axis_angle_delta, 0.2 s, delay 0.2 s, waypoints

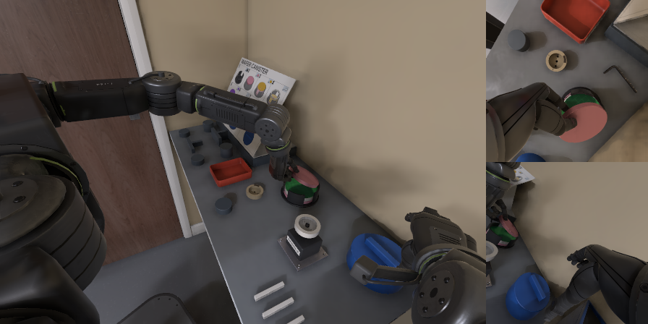R 453 -452 1040, 41 10 -91, 88 20 42, 81, tips 13 -10 103, 18 89 104, 3 90 105, -11 90 102, -24 88 86. L 586 -156 944, 71 -39 -59, 52 -28 81, 1, tips 13 -30 104, 13 -49 105, 5 -38 53, -9 -36 47, -18 -35 43. Base. Camera 131 -421 1352, 56 59 -58, 72 -69 -1

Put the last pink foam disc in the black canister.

right position: 0.0 0.1 0.0; thumb: 0.0 0.0 0.0; index: 0.0 0.0 0.0; ring: 0.0 0.0 0.0; little: 0.0 0.0 0.0
left position: -0.1 0.1 -3.1; rotation: 0.03 -0.12 0.99 0.4; gripper: 0.0; thumb: 0.0 -0.8 -0.2; index: 0.1 0.7 -0.3; middle: 0.0 0.0 0.0; ring: 0.0 0.0 0.0; little: 0.1 0.1 0.1
base: 0.0 0.0 0.1
